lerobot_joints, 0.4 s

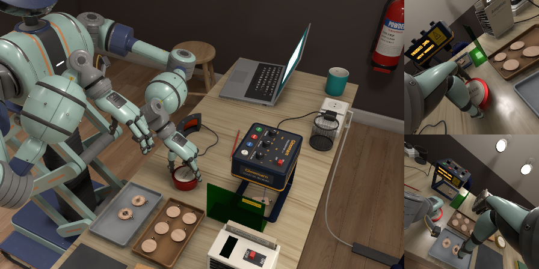R joints 77 37 -44 123 60 -117 63, 490 -160 247, 0 0 -100, 100 0 0, 96, tips 15 -12 123, 21 106 124, 4 106 125, -13 107 122. L joints 75 16 -83 100 34 -89 81, 573 -30 38, 8 0 -100, -100 0 -8, 57, tips 15 3 125, 15 -94 127, 7 -45 62, -10 -43 56. Torso joints 255. Camera 980 -737 862, -34 69 -63, 89 45 0
{"right_j1.pos": 77.0, "right_j2.pos": 37.1, "right_j3.pos": -44.3, "right_j4.pos": 123.5, "right_j5.pos": 60.1, "right_j6.pos": -116.6, "right_j7.pos": 62.9, "right_grip.pos": 100, "right_thumb_x.pos": 14.9, "right_thumb_y.pos": -11.9, "right_thumb_z.pos": 123.1, "right_index_x.pos": 21.1, "right_index_y.pos": 105.6, "right_index_z.pos": 124.2, "right_middle_x.pos": 3.9, "right_middle_y.pos": 106.2, "right_middle_z.pos": 125.3, "right_ring_x.pos": -12.6, "right_ring_y.pos": 106.7, "right_ring_z.pos": 121.6, "left_j1.pos": 74.9, "left_j2.pos": 15.6, "left_j3.pos": -83.2, "left_j4.pos": 99.6, "left_j5.pos": 34.1, "left_j6.pos": -88.7, "left_j7.pos": 81.0, "left_grip.pos": 60, "left_thumb_x.pos": 14.6, "left_thumb_y.pos": 2.9, "left_thumb_z.pos": 124.8, "left_index_x.pos": 15.3, "left_index_y.pos": -93.9, "left_index_z.pos": 127.0, "left_middle_x.pos": 6.7, "left_middle_y.pos": -44.8, "left_middle_z.pos": 62.5, "left_ring_x.pos": -9.9, "left_ring_y.pos": -42.7, "left_ring_z.pos": 56.2, "t1.pos": 254.9}

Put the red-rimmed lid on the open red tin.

{"right_j1.pos": 77.0, "right_j2.pos": 37.1, "right_j3.pos": -44.3, "right_j4.pos": 123.5, "right_j5.pos": 60.1, "right_j6.pos": -116.6, "right_j7.pos": 62.9, "right_grip.pos": 100, "right_thumb_x.pos": 14.9, "right_thumb_y.pos": -11.9, "right_thumb_z.pos": 123.1, "right_index_x.pos": 21.1, "right_index_y.pos": 105.6, "right_index_z.pos": 124.2, "right_middle_x.pos": 3.9, "right_middle_y.pos": 106.2, "right_middle_z.pos": 125.3, "right_ring_x.pos": -12.6, "right_ring_y.pos": 106.7, "right_ring_z.pos": 121.6, "left_j1.pos": 74.7, "left_j2.pos": 14.9, "left_j3.pos": -81.8, "left_j4.pos": 96.2, "left_j5.pos": 38.5, "left_j6.pos": -88.2, "left_j7.pos": 78.3, "left_grip.pos": 44, "left_thumb_x.pos": 14.4, "left_thumb_y.pos": -9.2, "left_thumb_z.pos": 125.9, "left_index_x.pos": 15.5, "left_index_y.pos": -81.7, "left_index_z.pos": 128.5, "left_middle_x.pos": 6.7, "left_middle_y.pos": -44.8, "left_middle_z.pos": 62.5, "left_ring_x.pos": -9.8, "left_ring_y.pos": -42.7, "left_ring_z.pos": 56.1, "t1.pos": 254.9}
